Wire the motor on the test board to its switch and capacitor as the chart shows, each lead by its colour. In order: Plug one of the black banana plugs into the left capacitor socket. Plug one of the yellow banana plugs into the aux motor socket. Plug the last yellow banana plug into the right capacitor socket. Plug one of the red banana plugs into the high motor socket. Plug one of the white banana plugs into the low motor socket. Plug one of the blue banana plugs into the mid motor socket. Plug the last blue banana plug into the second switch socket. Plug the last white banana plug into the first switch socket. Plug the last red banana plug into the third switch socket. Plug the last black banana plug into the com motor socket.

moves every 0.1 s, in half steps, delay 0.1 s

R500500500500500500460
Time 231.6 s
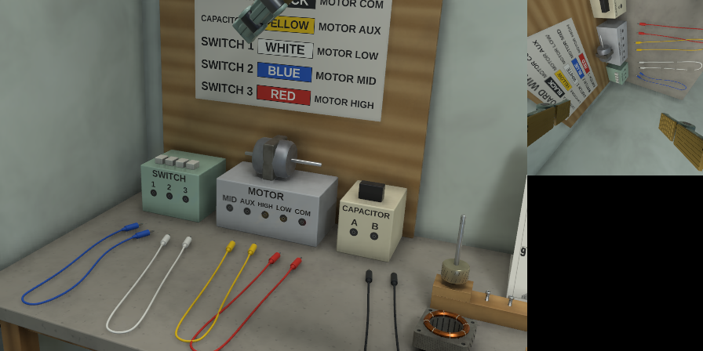C519 R508515473453556568446543428176e571378342

R502504501501496498460
R508512502500492494460
R515522507500486487500
R520530508500480479460
R526536512501476477460
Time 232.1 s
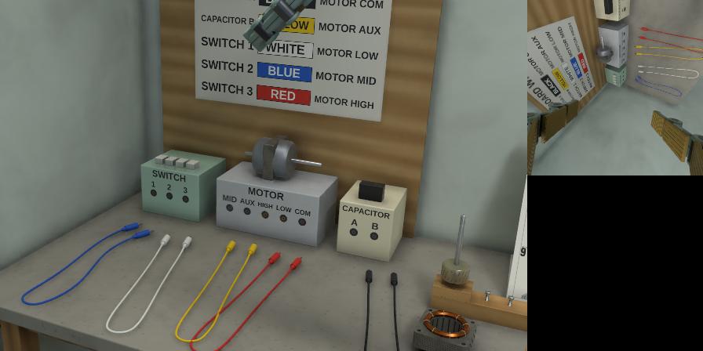C519 R510518474451559565455547424145e571379345

R526538510501476477460
R528542511501476475460
R526538510502474473460
R526538510499474475460
R526540510499476475460
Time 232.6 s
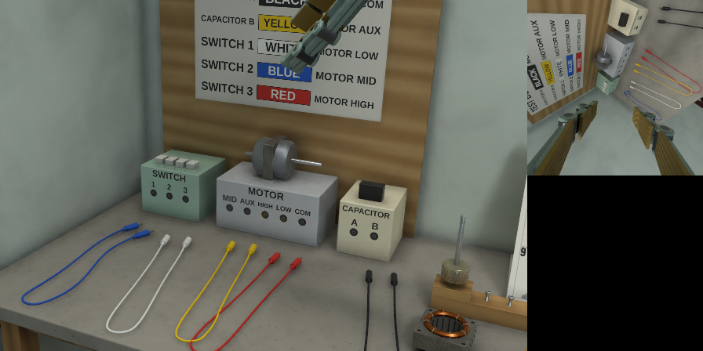C519 R518529477451569554487555418073e573381354

R528540511501476475460
R528538511501474475473
R526540510500476473500
R526540510500476473500
R526540510502476473500
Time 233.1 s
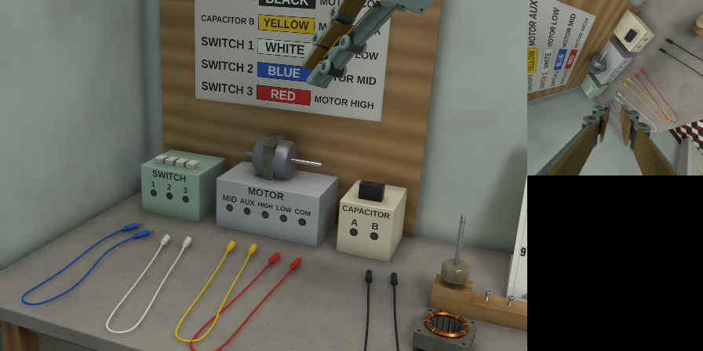C519 R525540480457579543521555420024e573385364

R528538511502474473500
R527540508501474475500
R527540513501476475500
R528540511500476473500
R526538510500476473500
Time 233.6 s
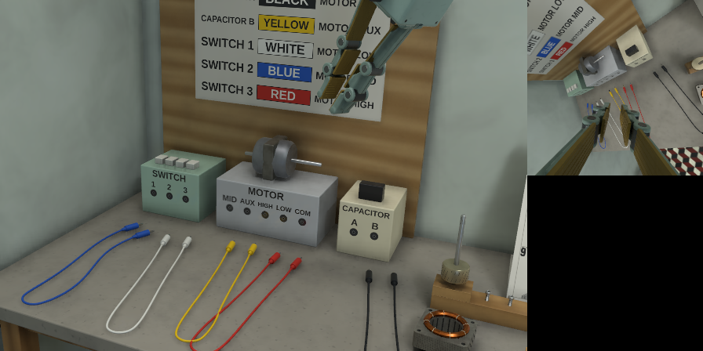C519 R533551483466587535552548430024e573389374

R526538510502476473500
R528540511502476473500
R526540510502476473500
R527540508502474473500
R527540508502474473500
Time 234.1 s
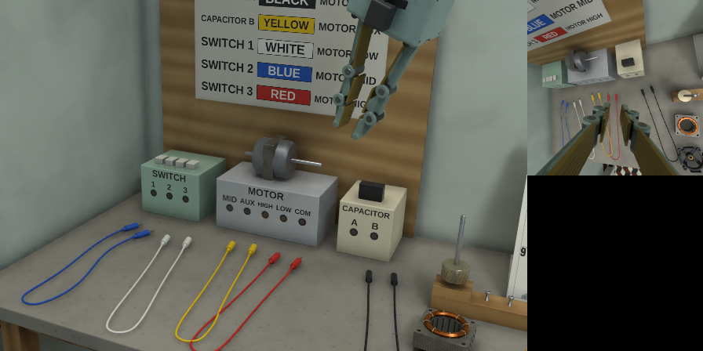C519 R540561486480593530578534447024e570394383

R526538510502476473500
R528540511503476471500
R526538510503476471500
R527538508502476473500
R527538508502476473500
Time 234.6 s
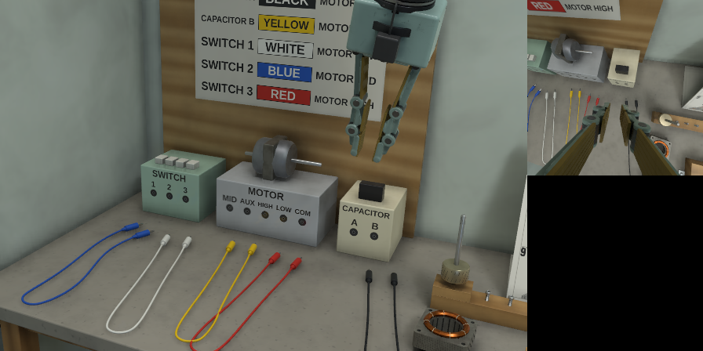C519 R547572489495596528594514469024e566399391

R523530507503480478500
R513522506503486484500
R508510502501492490500
hold
hold
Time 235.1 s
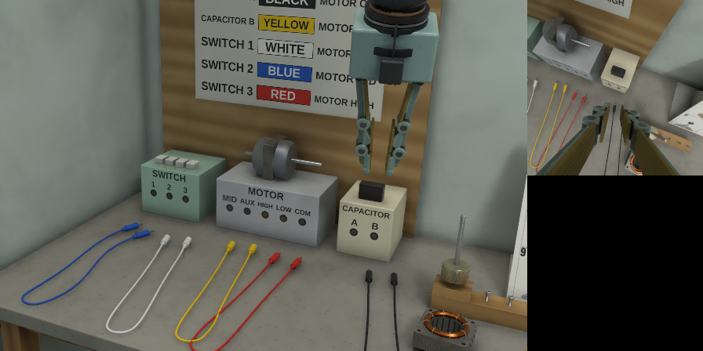C519 R552578491504595529599500484024e563403397

hold
hold
R502502501
R502508501e500508500
R500520500e501520498
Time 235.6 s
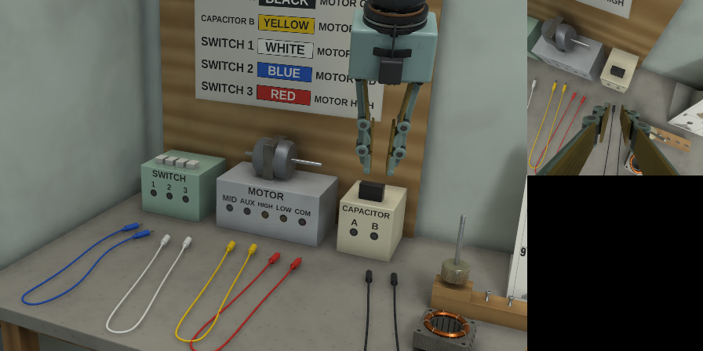C519 R552578491505595529599500484024e563403397

R500534500e501534498
R500544500e500542500
R500552500e498548506
R500550500e498546506
R500544500e499542502
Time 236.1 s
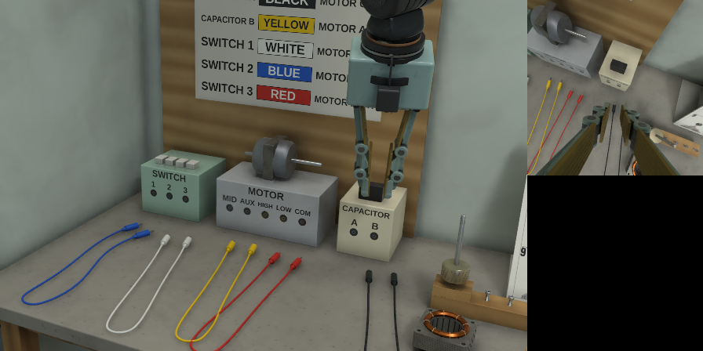C519 R552590491505595529599500484024e562412398

R501540498e500540500
R500540500e500540500
R500540500e500540500
R500540500e501540498
R500540500e501542498
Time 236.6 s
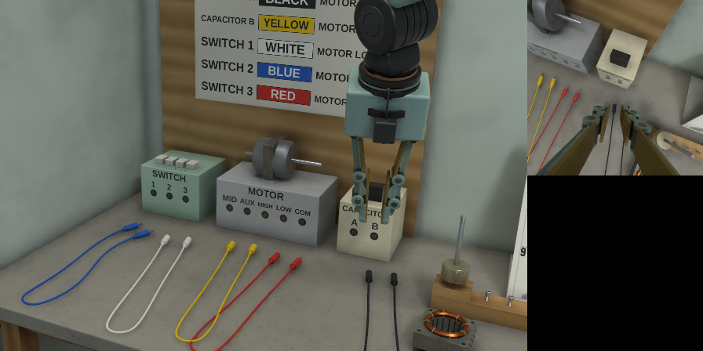C519 R552601491505595529599500484024e562424398

R500542500e500542500
R500542500e500540500
R500542500e500540500
R500534500e502538494
R500522500e501528490
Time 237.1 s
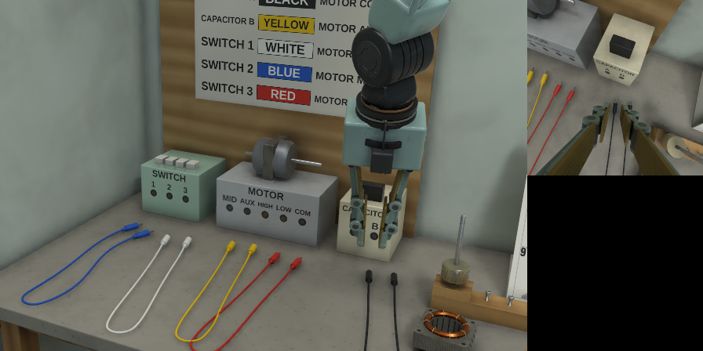C519 R552612491505595529599500484024e562435398

Re502514492
hold
hold
hold
hold
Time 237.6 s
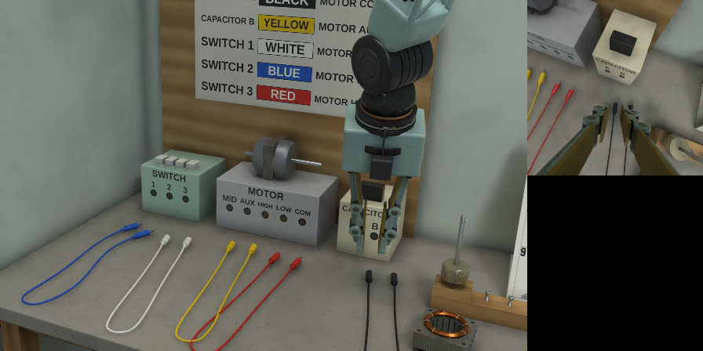C519 R552614491505595529599500484024e563439397

R502520501
R501540503
R503558505
R503558503499500502500
R501552503
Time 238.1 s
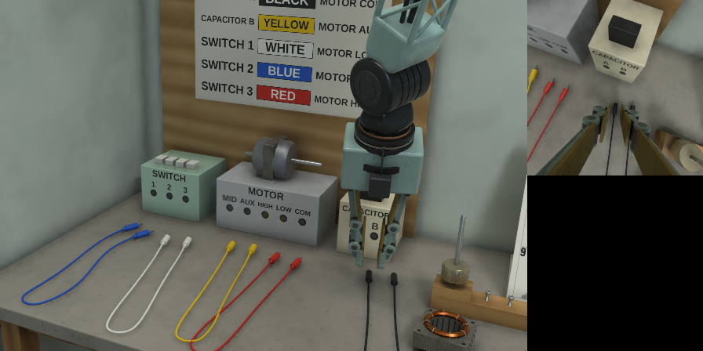C519 R552623492505596529599500484024e562443402

R499538502500500500500
R498520499
R500506500
hold
hold
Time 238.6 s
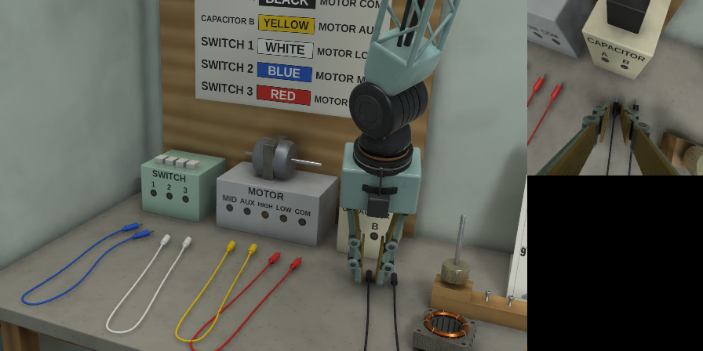C519 R552630492505596529599500483024e561448408

R500502500500500500490
R500502500500500500490
R500502500500500500490
R500502500500500500490
R499500502500500500486
hold
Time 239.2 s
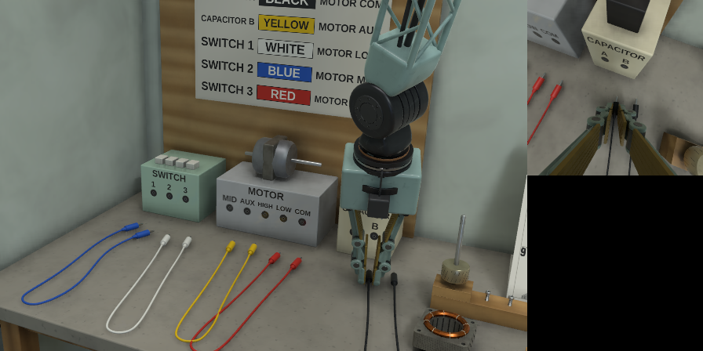C519 R552630492505596528599500483012e561448408

hold
hold
R500498500
R502484501500504500500
R499468504500510500500
R484452518500518500500
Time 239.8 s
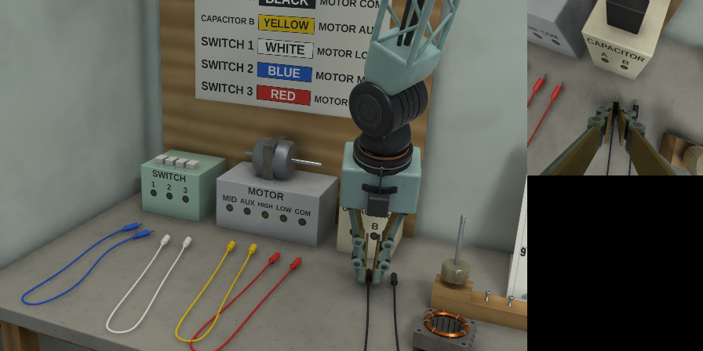C519 R552629492505596529598500482011e561447407

R470448537500524500500
R461462553499524497500
R458482560501520498500
R473502552503514499500
R494508538
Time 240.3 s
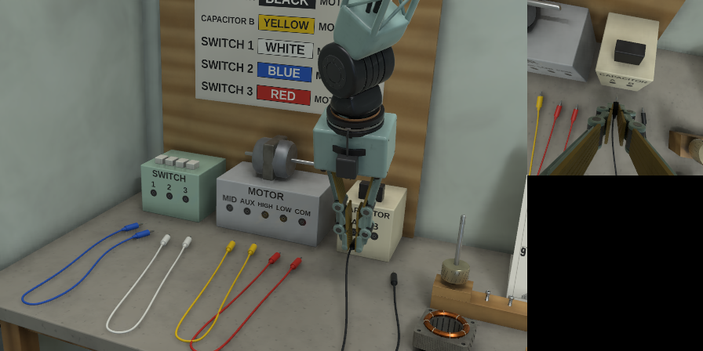C519 R544618502511596526593499463011e555448406

R502506520
R503502505
hold
hold
hold
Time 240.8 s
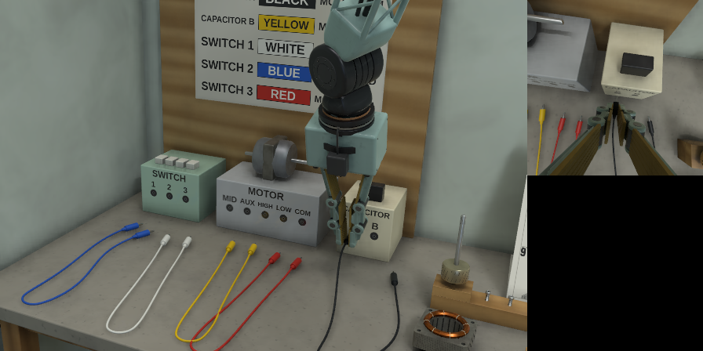C519 R544619507511596527592500461011e554450409

R502502507
R503502511
R504500514497500501500
R506498514
R507500517
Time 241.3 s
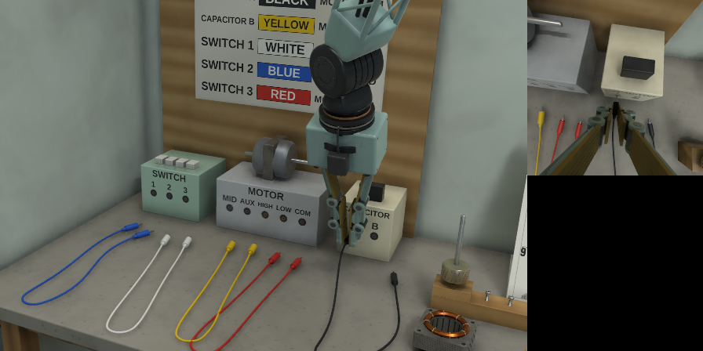C519 R544620509511596526592500461011e555451410

R509502519
R509500519
R507500519
R505500516
hold
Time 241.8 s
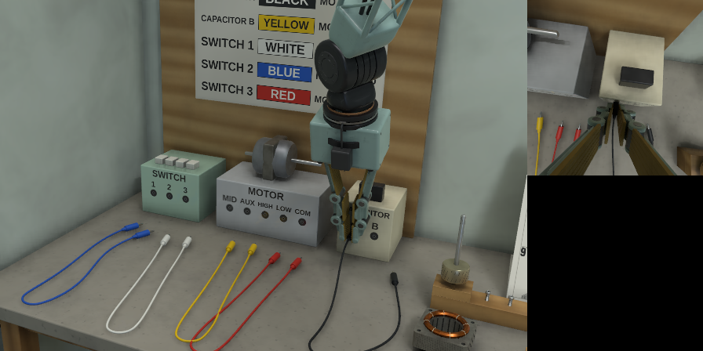C519 R546619512510596524592500461011e556453412

hold
R501502509505498497514
R499502504503498499513
R501502504502500501500
hold
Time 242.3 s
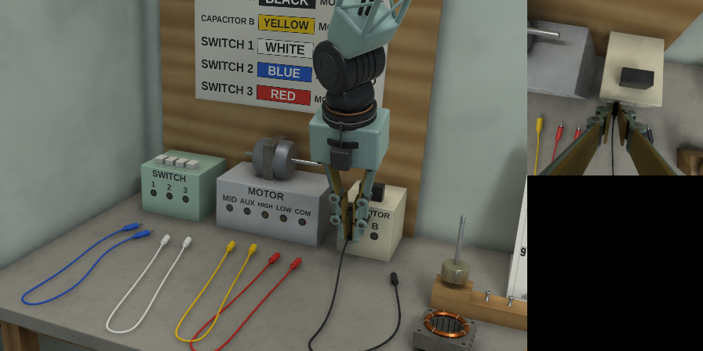C519 R546619513511596526592499462019e556452412

hold
R500496500
R497482495
R489468488
R463464491502496501500
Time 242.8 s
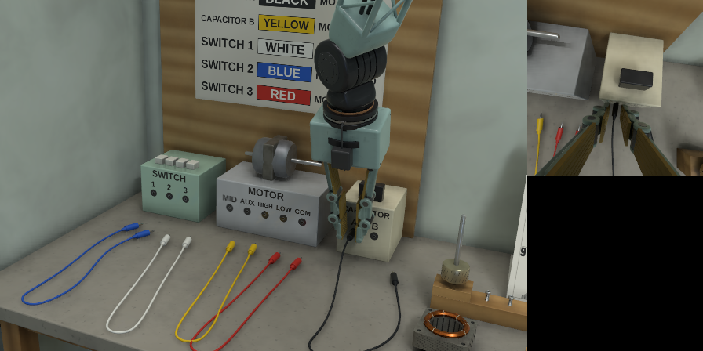C519 R546618513511596526592500461024e556452411

R434470496503494499500
R413486504501494498500
R400500513501492498500
R397508516500490500500
R395506514502490501500
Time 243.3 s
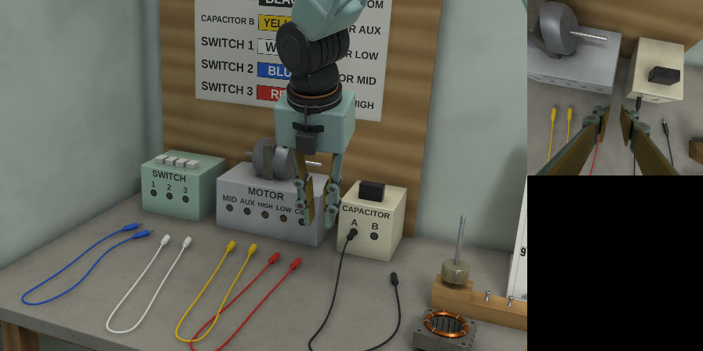C519 R527612512511595528594499466024e547451407

R397504514504490501500
R397506514504490501500
R402506513503492503500
R406504513503492503500
R427504511503492503500
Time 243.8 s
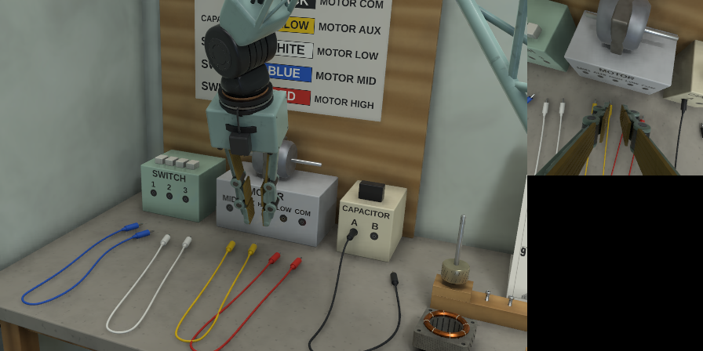C519 R499614516509595530597499474024e531458409

R454502507
R478502504
R493500502501498503500
hold
hold
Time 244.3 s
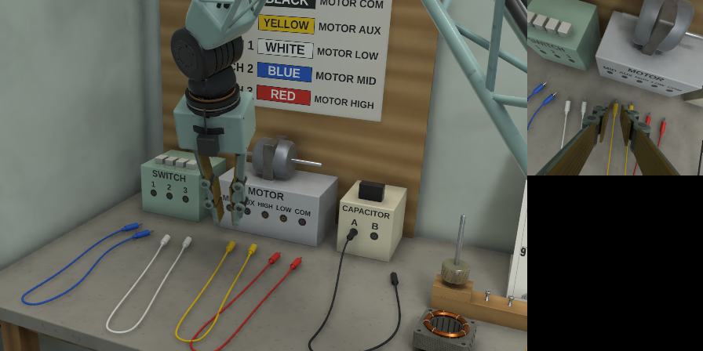C519 R487614517508595531597499477024e525461409

R502520501
R504540501
R503556503
R503556503
R502552501
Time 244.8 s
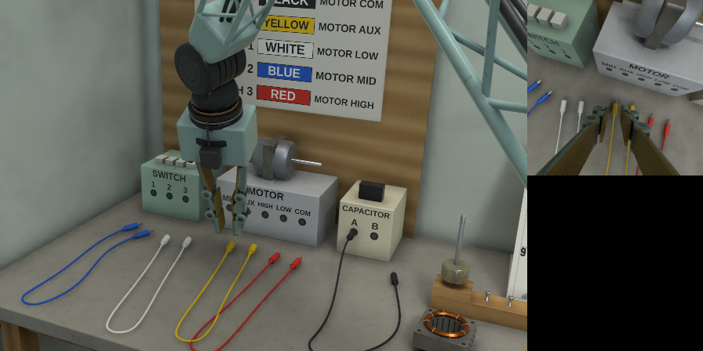C519 R488621518507595531597500478024e524464412

R502540501
R501520498
hold
R500502500500498500490
R499502502500498500476
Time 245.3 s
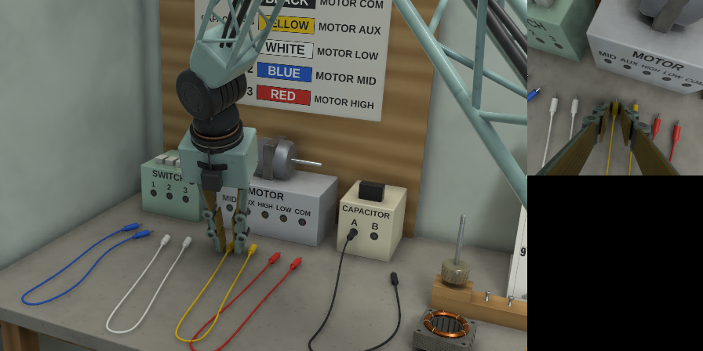C519 R488630518507595532597500478024e523469416

hold
R500500500
hold
hold
R500498500500502500500
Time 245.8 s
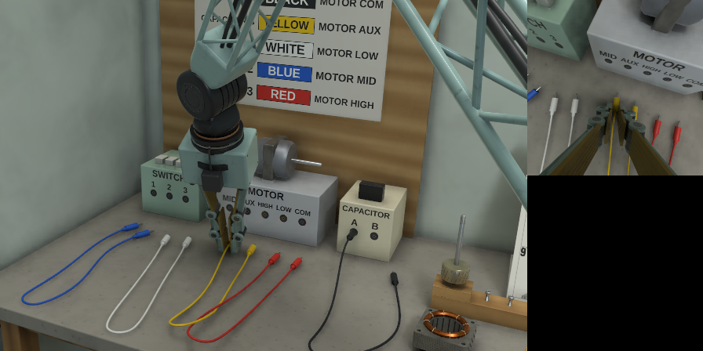C519 R488630518507595532598500479011e523469416

R500486500500504500500
R501472503500508500500
R503454509500514500500
R505446518498518499500
R510458536498520499500
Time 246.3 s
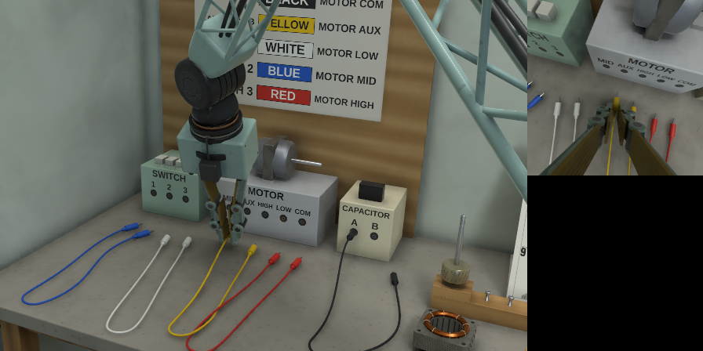C519 R489624519508595532596501472011e524466414

R514482548500516500500
R514502544501508498500
R509506530503502499500
R504504514
hold
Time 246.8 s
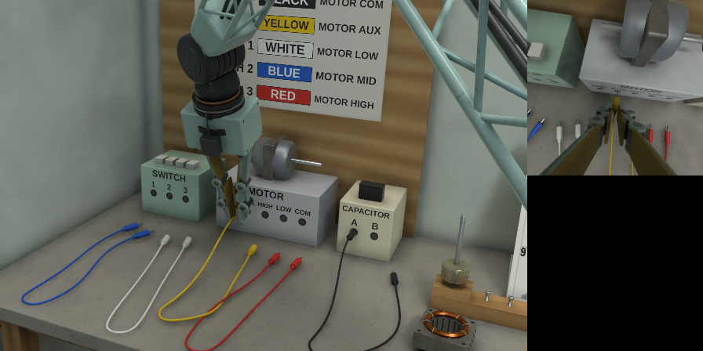C519 R491619528512595528592500462011e525470418

hold
R501500503
hold
R501502498
R497506489
